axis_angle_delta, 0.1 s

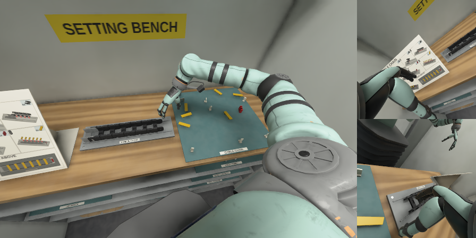R 460 -217 95, -1 -1 -100, -13 99 -1, 70, tips 13 -2 105, 17 81 106, 4 81 105. L 322 340 265, -1 0 -100, -100 -1 1, 81, tips 13 10 103, 18 -89 104, 3 -90 105. Base. Head -29 47. Camera 107 -39 541, 53 -33 -78, -48 -87 4

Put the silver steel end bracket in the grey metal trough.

right position: 1.3 -2.2 0.0; rotation: 0.02 -0.01 -1.00 19.0; gripper: 7.0; thumb: 0.0 0.0 0.1; index: 0.0 0.0 0.0; middle: 0.0 0.0 0.0
left position: 0.0 0.0 0.0
base: 0.0 0.0 0.0
